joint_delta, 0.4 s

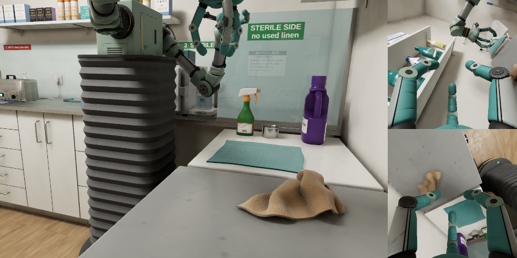R joints 98 60 -82 69 -141 134 20, 522 -503 1192, -1 0 -100, -50 87 0, 52, tips 0 -34 147, 29 17 147, -29 17 147. L joints 43 3 -27 121 74 -59 57, 482 -121 1354, 33 -93 19, -64 -36 -67, 59, tips 0 38 147, 33 -19 147, -33 -19 147. Torso joints 501. Camera 655 -1090 1142, -29 93 -21, 95 30 2

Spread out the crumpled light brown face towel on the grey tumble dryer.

R499501501501500499501501t500500500i500500500m500500500 L498444407472443371706501i500500500m500500500
